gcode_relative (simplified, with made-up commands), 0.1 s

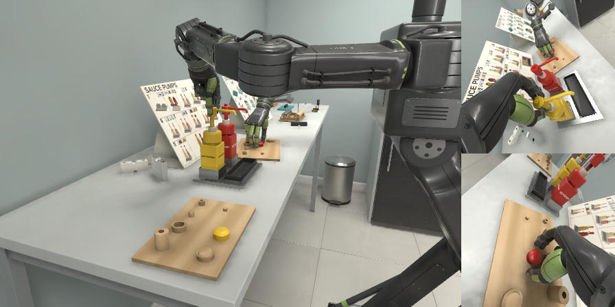R 475 -308 25, 0 0 -100, 27 96 0, 52, tips 15 13 125, 24 80 125, 6 80 125, -10 40 66, -22 39 59. L 544 48 213, -3 2 -100, -11 99 2, 19, tips 15 -29 124, 24 -63 126, 6 -63 125, -10 -43 56, -22 -41 51. Base. Camera 232 896 372, 27 -91 -31, -96 -29 0

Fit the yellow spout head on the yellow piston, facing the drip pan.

T1 G91 G1 X0.0 Y0.0 Z0.0 A0.0 B0.0 C0.0 S52.0
T2 G91 G1 X0.1 Y-0.4 Z-1.0 A0.0 B0.0 C0.0 S4.7
